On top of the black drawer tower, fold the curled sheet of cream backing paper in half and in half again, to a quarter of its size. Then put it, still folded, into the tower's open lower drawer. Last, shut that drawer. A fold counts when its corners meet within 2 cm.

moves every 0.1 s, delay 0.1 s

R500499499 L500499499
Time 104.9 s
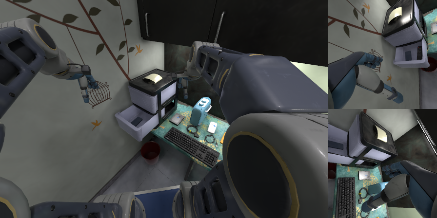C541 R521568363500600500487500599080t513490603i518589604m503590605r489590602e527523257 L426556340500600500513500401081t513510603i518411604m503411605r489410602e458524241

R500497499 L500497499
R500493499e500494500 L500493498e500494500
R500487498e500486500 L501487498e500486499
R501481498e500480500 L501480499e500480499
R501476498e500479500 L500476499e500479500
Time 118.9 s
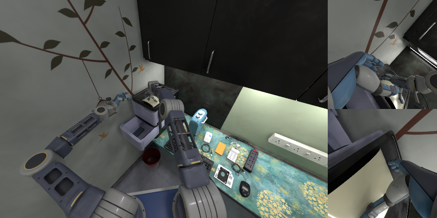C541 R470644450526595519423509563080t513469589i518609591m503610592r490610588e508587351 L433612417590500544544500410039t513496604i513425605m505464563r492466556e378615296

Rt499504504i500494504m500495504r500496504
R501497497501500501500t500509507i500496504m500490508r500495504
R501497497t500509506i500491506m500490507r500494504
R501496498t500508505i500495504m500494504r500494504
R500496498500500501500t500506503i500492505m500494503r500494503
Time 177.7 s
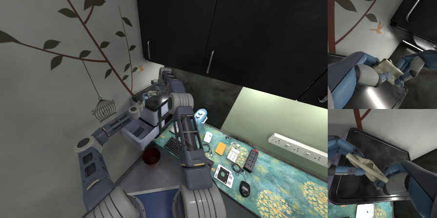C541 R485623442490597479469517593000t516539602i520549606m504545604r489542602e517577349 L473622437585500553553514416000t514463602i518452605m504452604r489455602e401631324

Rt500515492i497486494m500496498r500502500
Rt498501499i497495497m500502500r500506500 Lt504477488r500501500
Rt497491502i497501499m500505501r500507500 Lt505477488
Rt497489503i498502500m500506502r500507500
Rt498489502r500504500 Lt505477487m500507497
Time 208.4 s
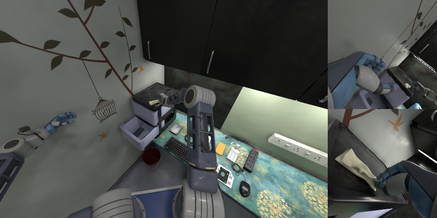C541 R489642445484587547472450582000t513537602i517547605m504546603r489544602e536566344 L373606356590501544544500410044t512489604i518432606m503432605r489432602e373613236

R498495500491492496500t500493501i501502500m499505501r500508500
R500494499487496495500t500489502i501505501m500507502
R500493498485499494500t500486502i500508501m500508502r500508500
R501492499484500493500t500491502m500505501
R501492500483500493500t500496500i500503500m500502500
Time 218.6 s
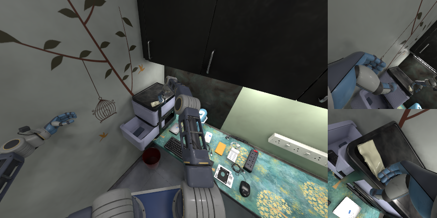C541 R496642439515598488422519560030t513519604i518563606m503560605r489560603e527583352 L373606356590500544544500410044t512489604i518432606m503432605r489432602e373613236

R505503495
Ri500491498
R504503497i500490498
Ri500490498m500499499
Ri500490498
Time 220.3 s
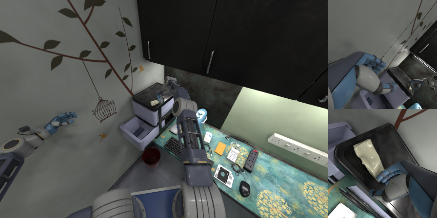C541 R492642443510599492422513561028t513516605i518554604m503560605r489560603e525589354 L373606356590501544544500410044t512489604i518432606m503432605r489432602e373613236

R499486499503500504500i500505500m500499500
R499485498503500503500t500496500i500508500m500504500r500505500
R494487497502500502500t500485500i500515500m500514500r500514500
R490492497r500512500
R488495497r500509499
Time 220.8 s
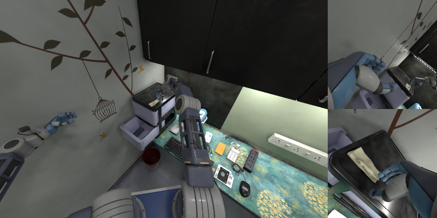C541 R490637444504600496421505561039t512514605i517566606m503566606r489566603e527583352 L373606356590500544544500410044t512489604i518432606m503432605r489432602e373613236

R488496497501500501500
R487497497
R488499497501500502500
R488500497502500502500
R488500497502500502500
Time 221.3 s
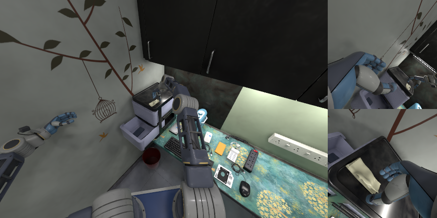C541 R483635443502600497421503561057t512504605i517574606m503574605r489575602e524582352 L373606356590501544544500410044t512489604i518432606m503432605r489432602e373613236

R487500497501500502500
R488500498501500502500
R493499498
hold
hold
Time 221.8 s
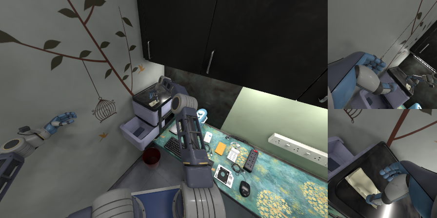C541 R476636442499600500421500561057t512504605i517574606m503574605r489575602e523581351 L373606356590501544544500410044t512489604i518432606m503432605r489432602e373613236

hold
R503504495501500500500
R505508492
R505509493501501501500
R503509495
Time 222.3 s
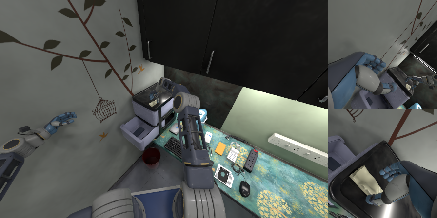C541 R478638440499600501421499562057t512504605i517574606m503574605r489575602e525578350 L373606355590501544544500410044t512489604i518432606m503432605r489432602e373613236

R502509497
R501508498t500505500i500495500m500495500r500494500
R501505499t500510500i500491500
R501502499t500504500i500496500m500495500r500495500
Rt500504500i500496500m500495500r500495500
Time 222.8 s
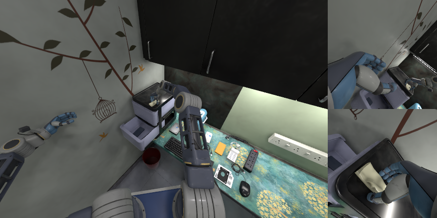C541 R478643440499600501422498562046t512510605i517568606m503570605r489570602e526578350 L373606356590501544544500410044t512489604i518432606m503432605r489432602e373613236

R501499498t501500500i500499500m500499500
Rt500502500i500497500r500497500
Rt500503500m500500499
Ri500498500m500499500
Ri500498500m500499500r500495500
Rt500502499i500497499m500498500r500494500
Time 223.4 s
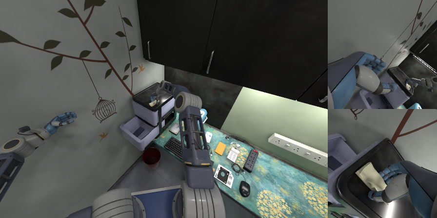C541 R478643440499600501422498562040t513513605i517564606m503567605r489565602e527578350 L373606356590501544544500410044t512489604i518432606m503432605r489432602e373613236

Rt500503500
Rr500497500
hold
Rm500499500
Ri500498500r500498500
R501498499
R501494499
R500489499t500502499
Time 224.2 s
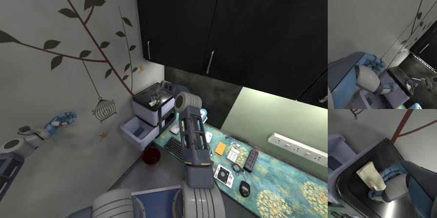C541 R478643440499600501422498562037t513514605i517562605m503565605r489559602e527578350 L373606356590501544544500410044t512489604i518432606m503432605r489432602e373613236

R498484497
R496482495
R493480494t500501500
R492480495
R496487496
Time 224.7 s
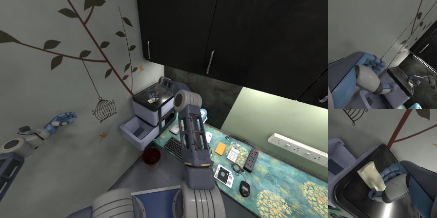C541 R476634438499600501422498562037t513514604i517562605m503565605r489558602e525574348 L373606356590500544544500410044t512489604i518432606m503432605r489432602e373613236

R500495498
hold
hold
R487498493500507500500
R474497487500515500500
R468496484500518499500
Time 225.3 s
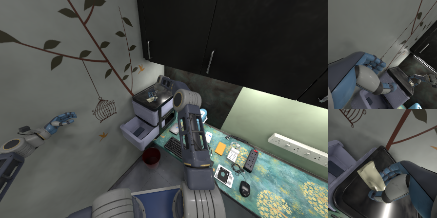C541 R473632437499600501424498565037t513514604i517562605m503565605r489558602e523571347 L373606356590501544544500410044t512489604i518432606m503432605r489432602e373613236

R470496485499518499500
R470497485499518500500
R470498485500518500500
R470498484500518500500
R471498484500518500500
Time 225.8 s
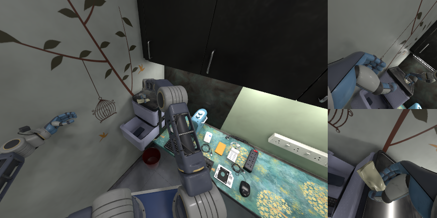C541 R456631429500600500450500587037t513514604i517562605m503565605r489558602e504562337 L373606356590500544544500410044t512489604i518432606m503432605r489432602e373613236

R471499484500518500500
R471501484500518500500
R473504485500518499500
R476508487500517500500
R481515490499514500500
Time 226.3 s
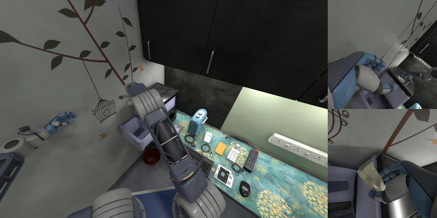C541 R440632421500600500482500598037t513514604i517562605m503565605r489558602e483563326 L373606356590500544544500410044t512489604i518432606m503432605r489432602e373613236

R488523493498510501500
R494532497498507501500
R498538499497506501500
R501541500496505502500
R502541501496504502500
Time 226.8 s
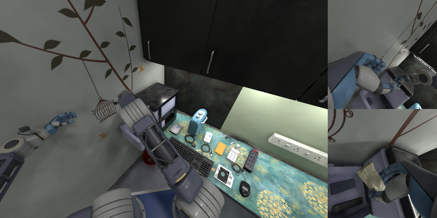C541 R433646419498600496501504600037t513514604i517562605m503565605r489558602e473573326 L373606356590500544544500410044t512489604i518432606m503432605r489432602e373613236

R503541501497502502500
R502542501497501503500
R503542502496501503500
R503538503496500502500
R502523501
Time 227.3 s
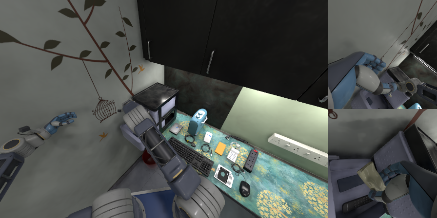C541 R434669420494599489505511599037t513514604i517562605m503565605r489558602e472587333 L373606356590501544544500410044t512489604i518432606m503432605r489432602e373613236

R502507499
hold
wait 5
R501498499
hold
hold
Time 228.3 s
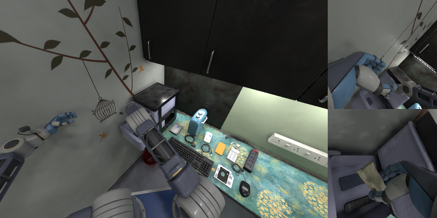C541 R434675420493599487504513599037t513514604i517562605m503565605r489558602e472591335 L373606356590500544544500410044t512489604i518432606m503432605r489432602e373613236

hold
R501500499 L501500499
R501504499e500507501 L501504499e500506500
R501510499e500513501 L501510499e500512500
R501516499e500519501 L501515499e500517500
R501520499e500523501 L501520499e500521500
R501525499e500526501 L501525499e500525500
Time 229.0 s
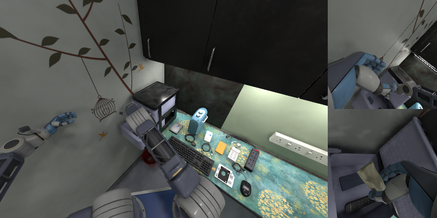C541 R436676421493599487504513599037t513514604i517562605m503565605r489558602e474591335 L375606356590501544544500410044t512489604i518432606m503432605r489432602e375614237

R501527499e500527501 L502527499e500527500
R501525499e500526501 L502525498e500525500
R501523499e500525501 L501523498e500524500
R501521499e500524501 L501521499e500523500
R501520499e500523500 L501520499e500522501
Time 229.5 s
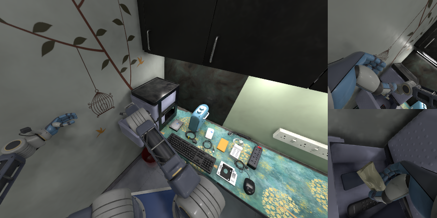C541 R439678419493599487505513599037t513514604i517562605m503565605r489558602e477592333 L378608354590500544544500410044t512489604i518432606m503432605r489432602e378615235

R500521499e500524500 L501521499e500522500
R500521499e500524501 L501521499e500522500
R501521499e500523501 L501521499e500523500
R501520499e500522501 L501521499e500522500
R501520499e500522500 L501520499e500521500
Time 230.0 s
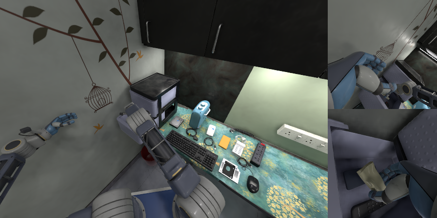C542 R431683420493599487504513599037t513514604i517562605m503565605r489558602e470598335 L370614355590500545545500410044t512489604i518432606m503432605r489432602e371621236

R501520499e500523500 L501520499e500521500
R501520499e500523500 L501520499e500522500
R501518499e501521500 L501518499e500521500
R501513499e501518500 L501513499e500517500
R501507499e500511500 L501507499
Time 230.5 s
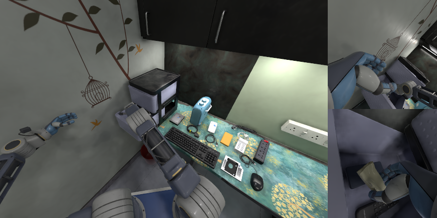C541 R433676419493599487505513599037t513514604i517562605m503565605r489558602e471591333 L372607354590500544544500410044t512489604i518432606m503432605r489432602e372614235

hold
hold
hold
hold
hold
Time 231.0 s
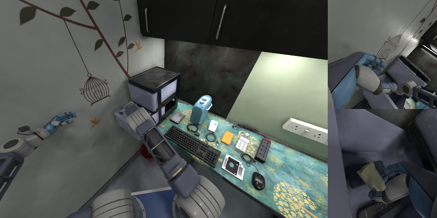C541 R434678419493599487504513599037t513514604i517562605m503565605r489558602e473593333 L374608354589500545545500411044t512489604i518432606m503432605r489432602e375615235

R504509502498501502500
R507519505497501503500
R508522505497501503500
R506518504498500503500
R505514502
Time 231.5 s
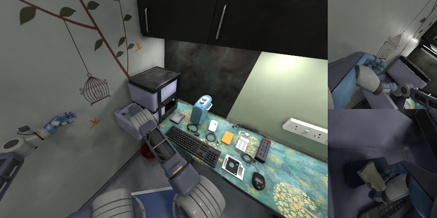C541 R436685421489598483504517598037t513514604i517562605m503565605r489558602e476598337 L374608354589500545545500411044t512489604i518432606m503432605r489432602e375615235

R503511501
R501505500
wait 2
Ri500499500
Rt500498500i500503500m500503500r500504501
Rt500492501i500510501m500508501r500513501
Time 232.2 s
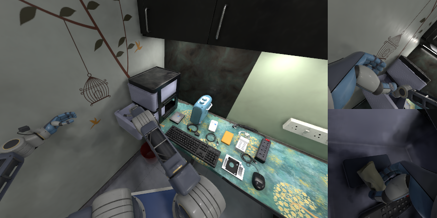C541 R437689421488598483504518598037t513514604i517562605m503565605r489558602e477602339 L374608354589500545545500411044t512489604i518432606m503432605r489432602e375615235

R501499499t500488500i500514500m500511500r500516500
Rm500509500r500514499
hold
hold
hold
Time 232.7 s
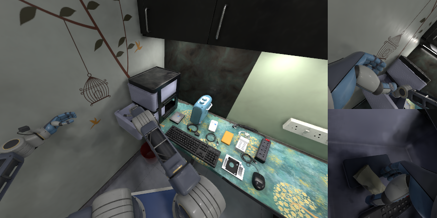C541 R437689421489598483504518598062t512502604i517577605m503577605r489577602e477602339 L374608354589500545545500411044t512489604i518432606m503432605r489432602e375615235

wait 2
R499478497500499496500
R496456495500499492500t500497500i500503500m500503500r500503500
R494447493503499492500
R494449491506499494500t500495500i500505500m500505500r500505500
R493450488509500497500t500495500i500506500m500505500r500506500
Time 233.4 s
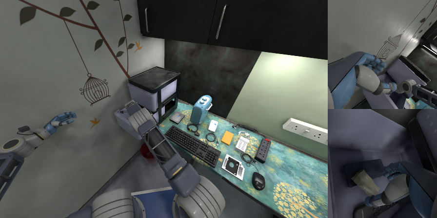C541 R436675420497599484504516599067t512499604i517579605m503579605r489579602e474594335 L374608354589500545545500411044t512489604i518432606m503432605r489432602e375615235

R491454485511500498500t500498500i500502500m500502500r500503500
R486464479511499497500
R481474472511499495500t500505500i500494500m500495500r500495500
R475484465511499493500t500505500i500495500
R471492460511499492500t500510500i500495500m500490500r500490500
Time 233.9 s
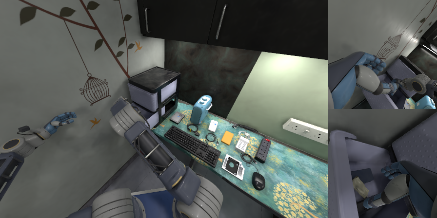C541 R429654411503600503503496600071t512497605i517581605m503582605r489582602e465577316 L374608354589500545545500411044t512489604i518432606m503432605r489432602e375615235

R470497458511499491500t500505500i500494500m500495500r500495500
R473498460511499491500t500505500i500494500m500495500r500495500
R483498475507499494500i500498500m500499500r500497500
R495499491t500508500i500496500m500497499e498500495 L502499499
R501500498t500502500i500498500m500499500r500494500e504494506
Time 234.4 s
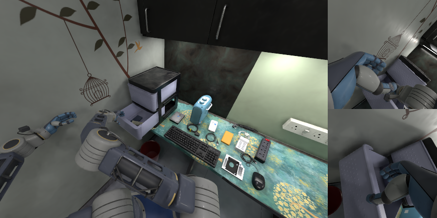C541 R416651392517596522499478598054t513506605i517572605m503573606r489573602e450581292 L374608354589500545545500411044t512489604i518432606m503432605r489432602e375615235

R495506490504500497500t500501500i500497500m500498500r500498500e495506493
R487513481508499494500t500503500i500496500m500495500r500496500e484522477
R489512483507499494500t500503500e488518483
R497504493t500505500m500499500e499502500 L501498499
R501499499t500501500m500499500e506491511
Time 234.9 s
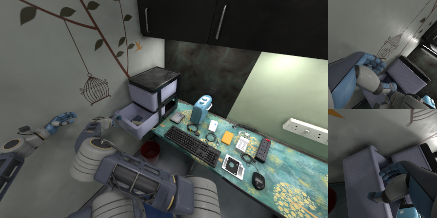C541 R412656387523593530497470595044t513511605i517567605m503568605r489568602e447585288 L374608354589500545545500411044t512489604i518432606m503432605r489432602e375615235

Rt500504500i500497500m500498500e509488514 L501499499
Rt500499500i500499500m500499500e510488515
Re510490515
R501501499501500500500t500503500i500497500m500496500r500495500e508494514
R499517497505500496500i500498500m500499500e495514503
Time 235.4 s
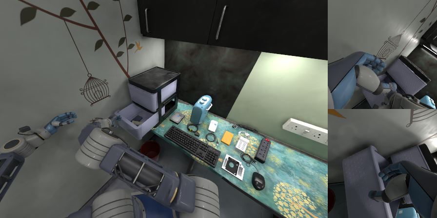C541 R412656387524592530497470595040t513513605i517566605m503567605r489567602e451580294 L374608354589500545545500411044t512489604i518432606m503432605r489432602e375616235

R499533496510500492500t500503500i500497500m500497500r500497500e482536492
R499528496508500494500t500504499i500498500r500499500e486531494
R500510498504500498500t500501500m500498500e498510504 L501499499
Rr500498500e504497509
R501512499504500497500t500503500i500496500m500495500r500495500
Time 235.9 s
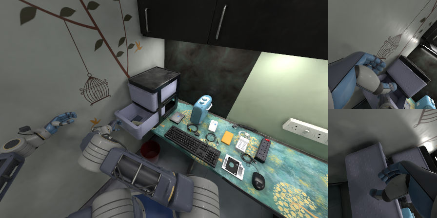C541 R411666386531586540494460591032t513518604i517562605m503563605r489563602e448590295 L374608354589500545545500411044t512489604i518432606m503432605r489432602e375616235

R501534499509500493500t500505500i500495500r500495500e491537502
R504543503511499491500m500495500r500495500e492547508
R511535512510500493500t500501500i500499500m500499500e497542511
R510521511506500496500t500505499i500497500m500498500
R506508505t500501500i501500500m499500500
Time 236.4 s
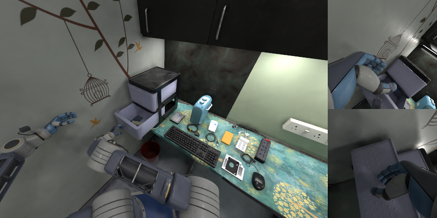C541 R414681389540576551489448585023t513522604i517557605m503557605r489556602e445606299 L374609354589500545545500411044t512489604i518432606m503432605r489432602e375616235

R502500501t500505499i500497500m500498500
Rt500499500i500499500m501500500
Rt500504499i500496499m500498499
R504499503t500498501i500501500m500499500
R509498509501500500500i500501500
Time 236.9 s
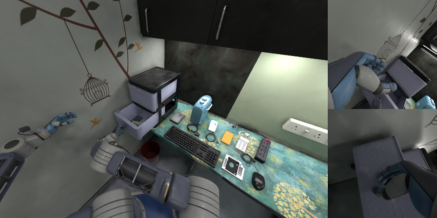C541 R415684390541575553488447584016t513526604i517553605m503556605r489556602e445609299 L374608354589500545545500411044t512489604i518432606m503432605r489432602e375616235

R514498516
R517499519
R522499524
R525499528r500502500
R526499531
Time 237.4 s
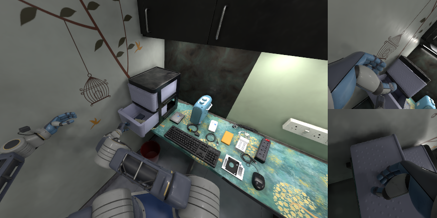C541 R423683401541574554488446583019t513523605i517555605m503555605r490554602e447609304 L374609354589500545545500411044t512489604i518432606m503432605r489432602e375616235

R526499531r500503501
R526499531
R525499530
R523499528r499503501
R520499524
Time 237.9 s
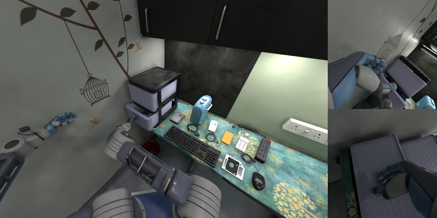C541 R435683417541574553488446583019t513523605i517555605m503555605r490555602e452611314 L374609354589500545545500411044t512489604i518432606m503432605r489432602e375616235

R517499519r499504501
R514498516
R513498514
R512498513r500503500
R509499510
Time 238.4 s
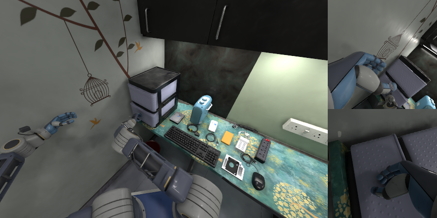C541 R443683427541574553488446584019t513523605i517555605m503555605r489555602e457613320 L374608354589500545545500411044t512489604i518432606m503432605r489432602e375616235

hold
hold
hold
R502498500
R502498501
R503499502
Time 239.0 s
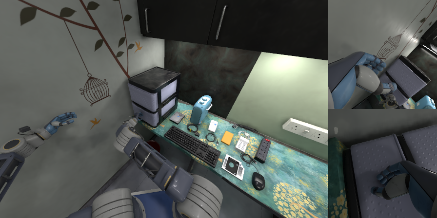C541 R444683429541574553488446583019t513523605i517555605m503555605r490556602e458614322 L374608354589500545545500411044t512489604i518432606m503432605r489432602e375616235

R503499502
R503499501r499502501
R503499501
R503499502
R503499502
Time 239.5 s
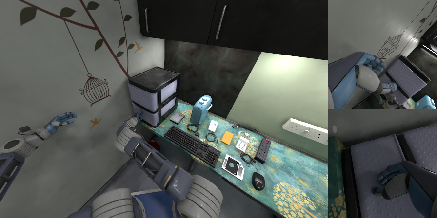C541 R445683430541574554488446583019t513523605i517555605m503555605r489556602e458614323 L374608354589500545545500411044t512489604i518432606m503432605r489432602e375616235

R503499501r500502501
R503499501
R504499502
R503499502
R503499502
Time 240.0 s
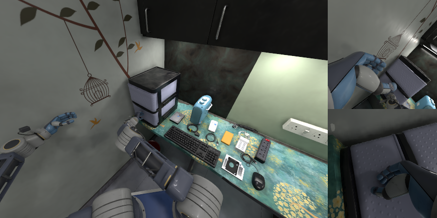C541 R446683431541574554488446583019t513523605i517555605m503555605r490556602e459614323 L374608354589500545545500411044t512489604i518432606m503432605r489432602e375616235

R503499501
R503500501
R503499502
R504499502
R504500502
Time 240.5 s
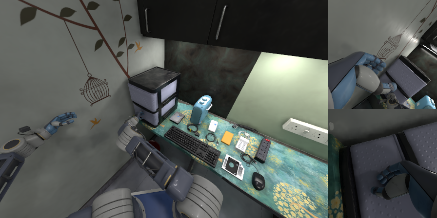C541 R446683432541574554488446583019t513523605i517555605m503555605r490554602e459614324 L374608354589500545545500411044t512489604i518432606m503432605r489432602e375616235

R501499499
hold
Rr499504501
hold
Rr499504500
R502499500
R501499498
R492495486
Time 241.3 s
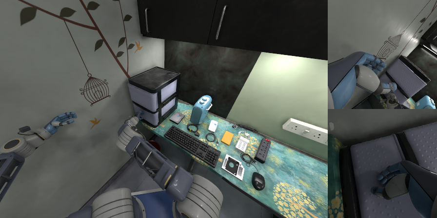C541 R446683432541574553488446583019t513523605i517555605m503555605r489555602e459614324 L374608354589500545545500411044t512489604i518432606m503432605r489432602e375616235

R481490471499499501500t500498499i500503500m500503500r500506501
R476484464498499502500r500502500
R481479465497500503500t500496500i500504500m500504500r501502500
R487472467494500504500t500492500i500508500m500508500r501505500
R492467469491500506500t500494500i500505500m500505500r500503500
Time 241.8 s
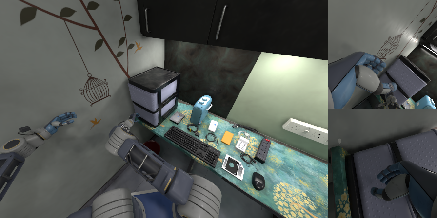C541 R438677419538576552489448585024t513521604i517558605m503558605r489561602e453604314 L374608354589500545545500411044t512489604i518432606m503432605r489432602e375616235

R495463470491500507500t500488500i500511500m500511500r500510500
R496462471491500507500t500495500i500504500m500504500r500504500
R496462471490500507500t500486500i500514500m500514500r500513500
R497464472491501507500
R498476481494501504500i500508500m500508500
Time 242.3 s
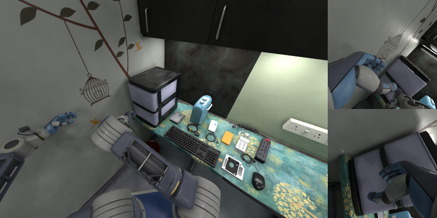C541 R434659402528588538494462592050t512508604i518571605m503571605r490571603e458577305 L374608354589500545545500411044t512489604i518432606m503432605r489432602e375616235

hold
hold
hold
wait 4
R502499500
hold
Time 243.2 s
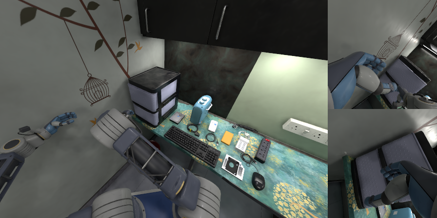C541 R433653397525591533496467594066t512500604i518579605m503578605r489579603e462570303 L374608354589500545545500411044t512489604i518432606m503432605r489432602e375616235

hold
hold
hold
hold
hold
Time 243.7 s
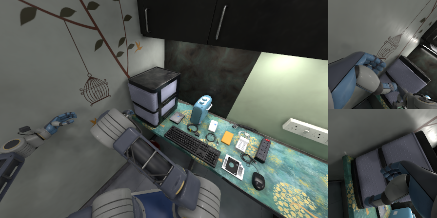C541 R434653398525591533496467594066t512500604i518579605m503578605r489579603e462570304 L374608354589500545545500411044t512489604i518432606m503432605r489432602e375616235

hold
hold
hold
hold
